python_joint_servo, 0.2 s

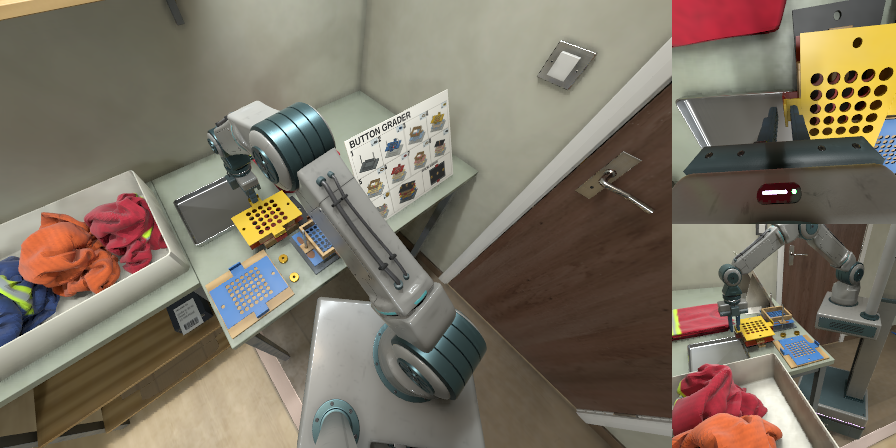R joints -50 51 -2 73 2 55 94, 472 476 74, 0 0 -100, -72 -69 0, 17. Torso joints 506. Base. Head 6 57. Camera -7 157 703, 54 5 -84, 10 -100 0
arm.servo_j([-0.874, 0.894, -0.029, 1.281, 0.028, 0.967, 1.646])
arm.gripper.move(0.017)
torso.move(0.506)
base.move(0.000, 0.000, 0.000)
head.move(0.099, 1.000)

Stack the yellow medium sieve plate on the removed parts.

arm.servo_j([-0.871, 0.894, -0.027, 1.285, 0.030, 0.960, 1.644])
arm.gripper.move(0.016)
